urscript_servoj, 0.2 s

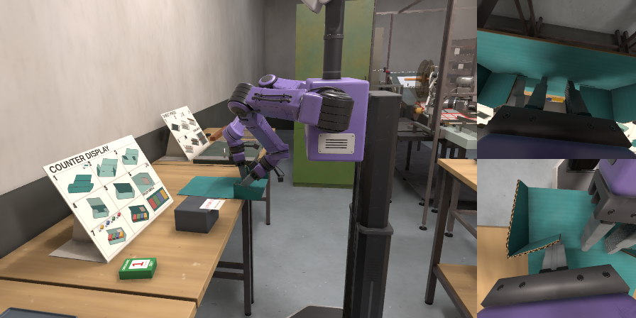R joints 104 45 49 114 -60 -75 70, 383 -192 903, -21 -1 -98, -20 98 3, 0. L joints 99 -22 51 103 21 91 -69, 374 -117 901, 72 -7 -69, 9 100 0, 36. Torso joints 838. Base. Camera 178 1159 1374, 16 -95 -27, -99 -16 -3
servoj([1.8165, 0.7836, 0.8473, 1.9863, -1.0466, -1.3103, 1.2143]) # right
rq_move(255) # right
servoj([1.7232, -0.3759, 0.8837, 1.7998, 0.3579, 1.5862, -1.2045]) # left
rq_move(157) # left
set_torso([0.838])
set_base([0.000, 0.000, 0.0000])

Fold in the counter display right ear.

servoj([1.8307, 0.7994, 0.8403, 1.9799, -1.0918, -1.2620, 1.3768]) # right
rq_move(254) # right
servoj([1.7072, -0.3722, 0.8757, 1.7861, 0.3639, 1.5684, -1.2097]) # left
set_base([0.000, 0.000, -0.0001])
